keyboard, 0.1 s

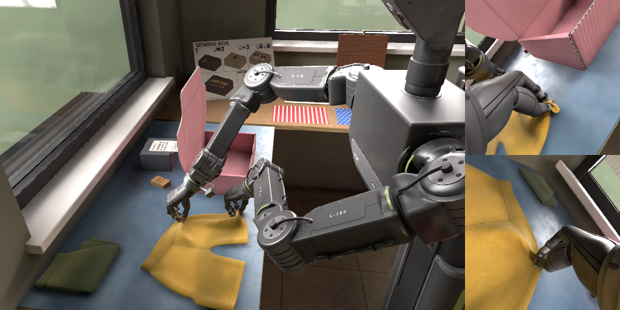R -167 738 838, 1 100 1, -98 1 -21, 1, tips 12 29 105, 16 43 106, 2 42 105, -11 39 102, -23 40 92. L 7 735 869, 0 100 1, 88 1 -47, 0, tips 13 -29 105, 19 -41 105, 3 -42 105, -11 -39 102, -23 -40 92. Base. Camera 753, -1 52 85, 100 1 0

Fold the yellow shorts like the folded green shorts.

R> r4 s1 i1 x1 L> r8 s2 i1 thumb -1 0 -1 index 0 1 -1 middle 0 1 0
